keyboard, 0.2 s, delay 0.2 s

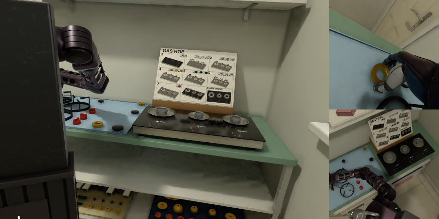R -605 396 1118, 1 100 0, -78 1 63, 54, tips 13 5 104, 20 72 105, 5 72 105, -8 34 55, -18 33 50. Base. Camera 417, 2 33 94, 100 -6 0

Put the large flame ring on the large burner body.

> d1 r8 x16 ring 0 0 -1 little 0 0 -1
